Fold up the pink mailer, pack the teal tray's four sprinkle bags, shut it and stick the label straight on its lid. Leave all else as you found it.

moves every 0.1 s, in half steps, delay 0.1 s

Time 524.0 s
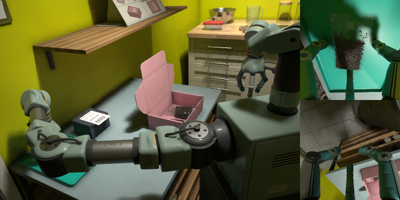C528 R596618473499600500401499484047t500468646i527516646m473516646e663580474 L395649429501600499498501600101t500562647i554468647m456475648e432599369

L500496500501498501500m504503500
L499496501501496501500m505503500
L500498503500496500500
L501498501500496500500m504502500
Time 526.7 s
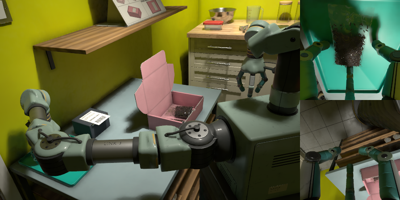C528 R596618473499600500401499484047t500468646i527516646m473516646e663580474 L394649430501600500493500600090t500562647i551470647m468481647e432599371

L496496504
L496496504
L497496503499500499500
L499496501497500497500
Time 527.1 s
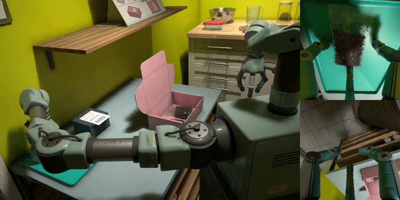C528 R596618473499600500401499484047t500468646i527516646m473516646e663580474 L393649431501600500491500600090t500562647i551470647m468481647e431599372

L499494501495500491500
L499494501492500488500
L496492501492500485500
L496492501491500484500
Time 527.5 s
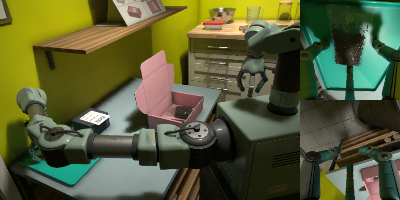C528 R596618473499600500401499484047t500468646i527516646m473516646e663580474 L393649432507600496491505600090t500562647i551470647m468481647e432598377

L496492501491500484500i499501500
L499492501491500484500
L499494501492500485500i499501499
L500492500494500487500
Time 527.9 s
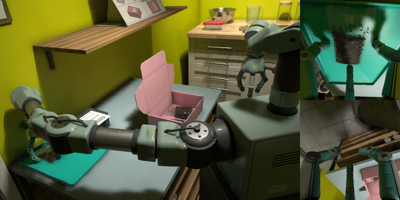C528 R596618473499600500401499484047t500468646i527516646m473516646e663580474 L392648432518598490492511599089t500562647i550471647m468481647e433596390

hold
L499496499i501500500
hold
hold
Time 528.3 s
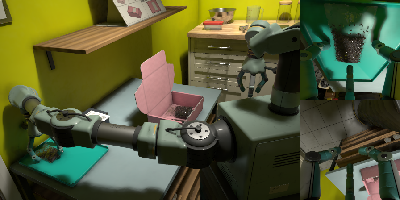C528 R596618473499600500401499484047t500468646i527516646m473516646e663580474 L392647432520597489492512599089t500562647i550471646m468481647e434595393

hold
L503490497497498500500
L507484496500494506500
L511476498505488512500
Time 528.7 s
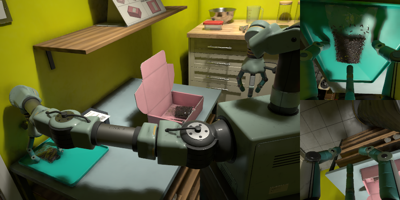C528 R596618473499600500401499484047t500468646i527516646m473516646e663580474 L392647432518598489492512599089t500562647i550471646m468481647e434595392

L516474499509482519500
L515476502504480523500
L514482509499478523500
L512490516492476521500
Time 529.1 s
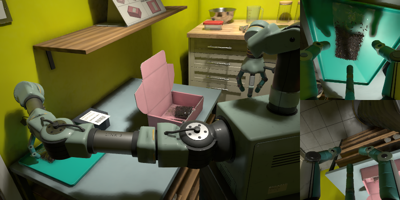C528 R596618473499600500401499484047t500468646i527516646m473516646e663580474 L393643433506600493478508597089t500562647i550471646m468481647e432596381

L510496520489476518500
L510498523486476518500
L509496525486476518500
L510494529488474519500
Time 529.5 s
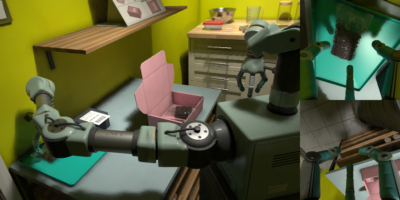C528 R596618473499600500401499484047t500468646i527516646m473516646e663580474 L394643437496599486462512592089t500562647i550471646m468481647e432595385

L510492532488476519500e509484549
L508494527489480515500
L506494522492484512500
hold
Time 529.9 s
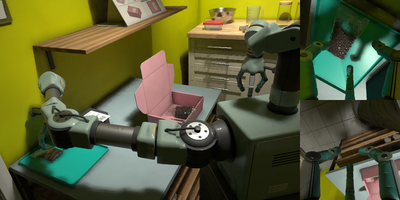C528 R596618473499600500401499484047t500468646i527516646m473516646e663580474 L395642442489597479450513586089t500562647i550471646m468481647e433594390

hold
hold
Lt500486500i506496500m508505499
L503496500t500480500i504497501m506504499
